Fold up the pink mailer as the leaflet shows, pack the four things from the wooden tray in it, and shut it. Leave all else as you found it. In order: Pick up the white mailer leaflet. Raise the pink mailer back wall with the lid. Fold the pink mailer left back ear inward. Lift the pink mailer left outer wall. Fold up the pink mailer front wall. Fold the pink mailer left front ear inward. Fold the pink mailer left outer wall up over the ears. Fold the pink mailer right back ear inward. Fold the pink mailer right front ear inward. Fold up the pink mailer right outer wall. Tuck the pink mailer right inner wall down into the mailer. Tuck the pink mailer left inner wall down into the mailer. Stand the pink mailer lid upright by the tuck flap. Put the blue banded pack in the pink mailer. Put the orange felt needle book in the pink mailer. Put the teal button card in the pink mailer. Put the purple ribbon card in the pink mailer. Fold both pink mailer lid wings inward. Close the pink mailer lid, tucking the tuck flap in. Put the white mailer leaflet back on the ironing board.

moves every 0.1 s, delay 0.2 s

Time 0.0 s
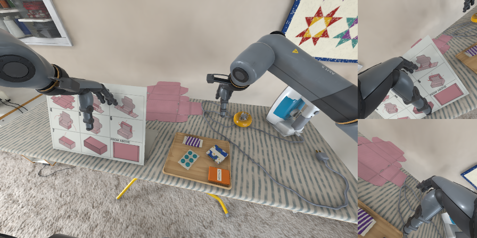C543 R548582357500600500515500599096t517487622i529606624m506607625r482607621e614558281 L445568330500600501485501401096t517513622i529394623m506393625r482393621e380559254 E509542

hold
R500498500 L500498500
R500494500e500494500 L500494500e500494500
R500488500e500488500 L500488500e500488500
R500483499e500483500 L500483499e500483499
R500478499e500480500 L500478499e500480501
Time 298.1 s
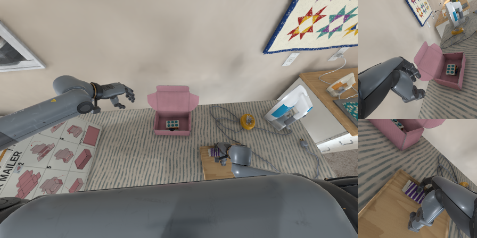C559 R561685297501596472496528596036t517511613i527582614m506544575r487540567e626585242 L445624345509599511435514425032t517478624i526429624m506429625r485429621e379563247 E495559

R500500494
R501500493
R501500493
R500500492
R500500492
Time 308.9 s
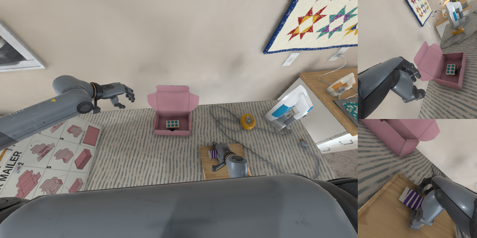C559 R559690302500600500494500600028t517515610i527577612m506544567r487540559e620593231 L445624345509599511435514425032t517478624i526429624m506429625r485429621e379563247 E495559

R501501500r500501499
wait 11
R500497500
R500494500
R500492500i500498499
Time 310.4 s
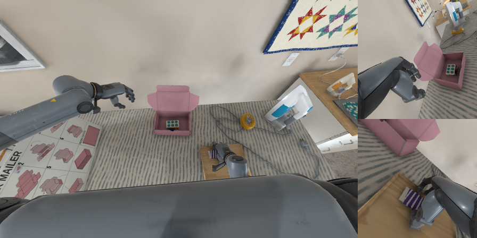C559 R559690302500600500494500600029t517515610i527577612m506545565r487542558e620593231 L445624345509599511435514425032t517478624i526429624m506429625r485429621e379563247 E495559

R500491500
R500490500
R500490500t501502500
R500490500
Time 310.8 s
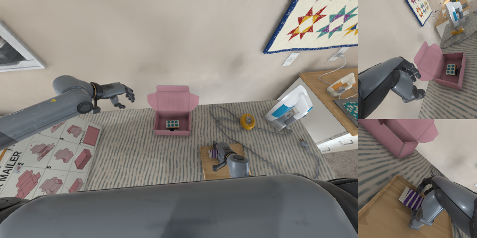C559 R559687302500600500494500600029t517515610i527577611m506545565r487542558e621591231 L445624345509599511435514425032t517478624i526429624m506429625r485429621e379563247 E495559

R499491500
R500494500
hold
Ri500499500
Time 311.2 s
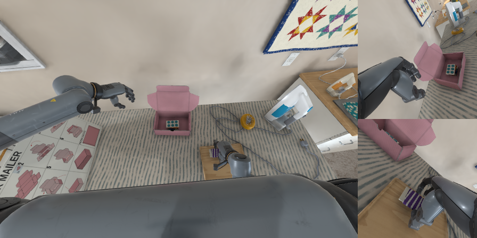C559 R559683302500600500494500600029t517515610i527577611m506545565r487542558e623589231 L445624345509599511435514425032t517478624i526429624m506429625r485429621e379563247 E495559

hold
R497498502
R484484512
R469470523500501500500
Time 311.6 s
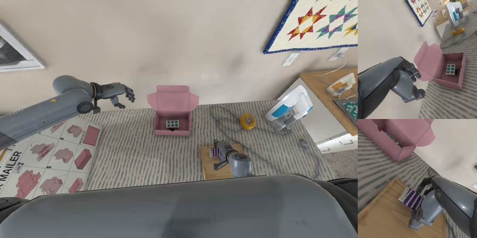C559 R559682302500600500494500600029t517515610i527577611m506545565r487542558e623589231 L445624345509599511435514425032t517478624i526429624m506429625r485429621e379563247 E495559

R460472530e487523528
R456482532500502500500t500502499e478531532
R453490534500502500500
R452495535500502500500
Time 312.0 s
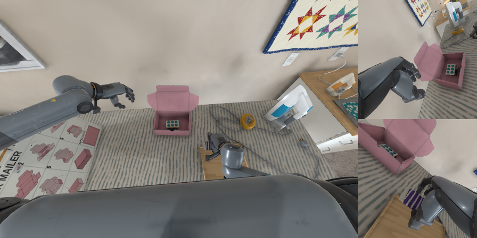C559 R545672312500600500495500600029t517516610i527577611m506545565r487542558e617599242 L445624345509599511435514425032t517478624i526429624m506429625r485429621e379563247 E495559

R451496536500502500500i500498499
R451497536500502500500
R451497536500502500500e454519539
R451497536500503501500e454512538
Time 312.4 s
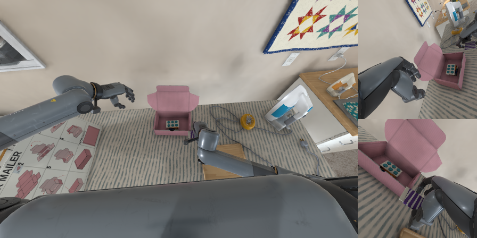C559 R524670328501600500499500600029t517516610i527577611m506545565r487542558e598613257 L445624345509599511435514425032t517478624i526429624m506429625r485429621e379563247 E495559

R452497535e453507535
R456500532500502500500e454503530
R470512522e466501519
R484524512501501501500e480501508
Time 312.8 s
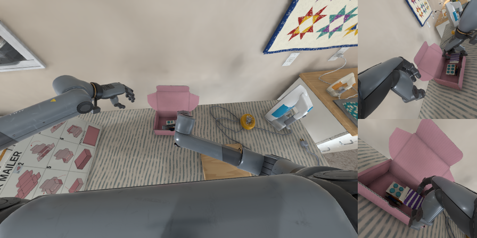C560 R503669343501600499502501600029t517516610i527577611m506545565r487542558e577616273 L445624344509599511435514425032t517478624i526429624m506429625r485429621e379563246 E495559

R495528504
R501525500
R503518499
R501511500
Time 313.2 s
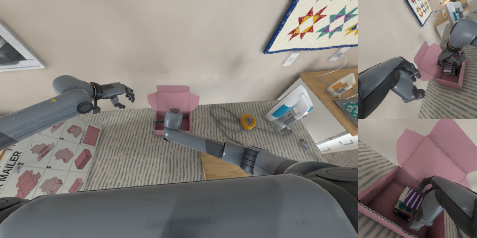C559 R496679348501600499503501600029t517516610i527577611m506545565r487542558e571617275 L445624344509599511435514425032t517478624i526429624m506429625r485429621e379563247 E495559

R500506500
hold
hold
hold
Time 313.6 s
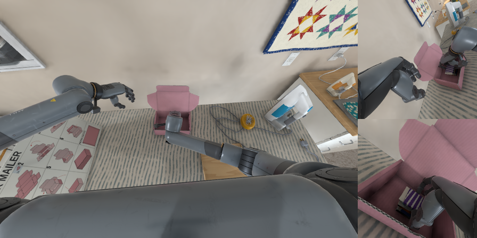C559 R496683348500600500503500600029t517516610i527577611m506545565r487542558e570617274 L445624345509599511435514425032t517478624i526429624m506429625r485429621e379563247 E495559

hold
hold
R502502500
R503504499
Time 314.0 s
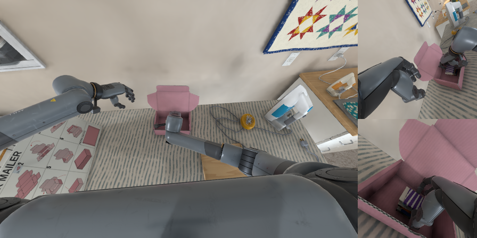C559 R496683348500600500503500600029t517516610i527577611m506545565r487542558e570617274 L445624345509599511435514425032t517478624i526429624m506429625r485429621e379563247 E495559

Rt500501500i500499500
Rt500499501i500501501
Rt500498502i500501503
Ri500501503
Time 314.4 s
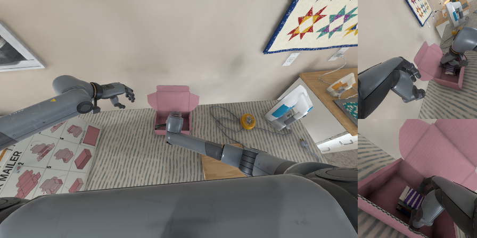C559 R497684348500600500503500600029t517516610i527578611m506545565r487542558e570617274 L445624345509599511435514425032t517478624i526429624m506429625r485429621e379563247 E495559

Rt500499502
Rt500497504i500503503m500499502r500499502
R499497500t500496504i500504503m500499505r500499505
R500495500t500496503i500504503m500500506r500499506
R500494501t500497502i500503502m500500506r500499505
